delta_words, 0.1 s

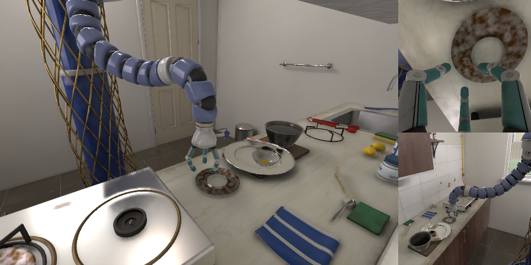R 13 387 594, -2 100 -1, -13 -1 -99, 60, tips 0 -38 147, 33 19 147, -33 19 147. Camera 433, 0 39 92, 100 1 0

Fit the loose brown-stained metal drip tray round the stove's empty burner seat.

R away 2 tipaway 0t500500500i500500500m500500500
